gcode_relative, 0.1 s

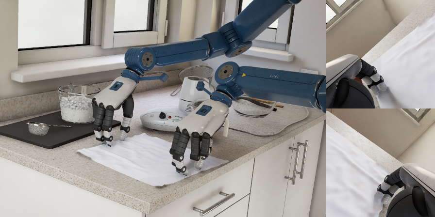R 426 -705 21, -1 0 -100, 100 -8 -1, 44, tips 22 33 176, 34 98 178, 9 99 178, -14 57 93, -30 55 84. L 458 -395 21, -1 0 -100, -98 17 1, 45, tips 22 -33 177, 34 -99 178, 9 -100 178, -14 -57 94, -30 -56 84. Camera 1674 309 532, -81 -54 -24, -57 82 8

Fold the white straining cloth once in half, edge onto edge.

T1 G91 G1 X0.0 Y0.0 Z0.0 A0.0 B0.0 C0.0 S45.4
T2 G91 G1 X0.0 Y0.0 Z0.0 A0.0 B0.0 C0.0 S42.9
T2 M100 (thumb) 0.0 4.0 1.2
T2 M100 (index) 0.0 -3.9 0.3
T2 M100 (middle) 0.0 -1.8 1.3
T2 M100 (ring) -1.0 0.6 3.3
T2 M100 (little) 0.1 0.0 3.3
